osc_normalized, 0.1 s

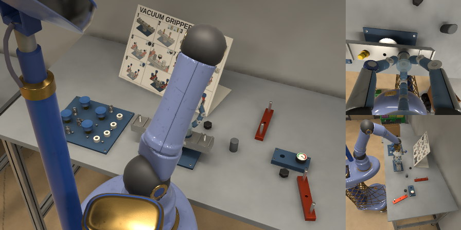R 429 -61 138, 0 0 -100, -64 -77 0, 30, tips 0 -22 147, 20 12 147, -20 12 147. Base. Camera -602 -138 1145, 73 9 -68, 13 -99 1

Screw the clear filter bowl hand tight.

[0.000, 0.000, 0.000, 0.000, 0.000, 0.000, 0.56, 0.000, -0.011, 0.001, 0.010, 0.004, 0.000, -0.008, 0.005, 0.000, 0.000, 0.000, 0.000]
